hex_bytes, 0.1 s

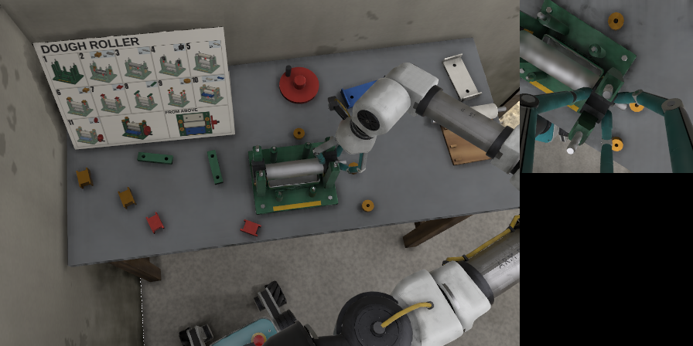R 175 1072 390, -14 99 2, 98 13 16, 27, tips 0 -28 201, 13 10 200, -14 9 199. Base. Camera 1179, 0 95 31, 100 0 0

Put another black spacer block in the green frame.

8057F780B800800800ED2800800800800800800800800800800800800
